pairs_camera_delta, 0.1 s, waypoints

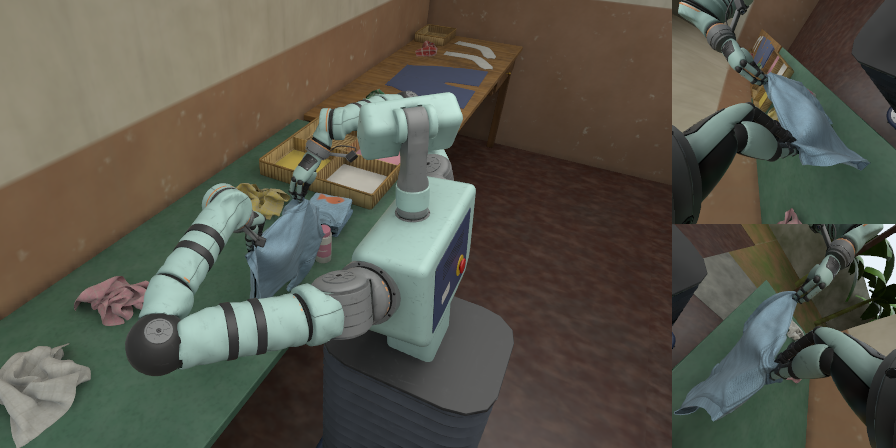R -91 -70 1243, -18 73 66, -63 43 -65, 0, tips 13 33 106, 18 45 106, 3 42 107. L -189 46 1089, -19 73 66, -36 57 -74, 0, tips 12 -34 105, 18 -43 106, 4 -42 106. Base. Camera 1016, 2 -80 -60

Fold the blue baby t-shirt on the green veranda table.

R: position x=-6 y=+0 z=+4 rotation rx=-0.6 ry=+0.4 rz=-0.5 thumb thumb_x=+4 thumb_y=+37 thumb_z=-18 index index_x=-3 index_y=-21 index_z=-11 middle middle_x=+1 middle_y=-14 middle_z=-8 | L: position x=-7 y=+0 z=+4 rotation rx=-0.3 ry=+0.7 rz=-0.2 thumb thumb_x=+5 thumb_y=-32 thumb_z=-17 index index_x=-3 index_y=+21 index_z=-11 middle middle_x=+0 middle_y=+12 middle_z=-7 | base forward=-4 left=+0 turn_left=+0.0
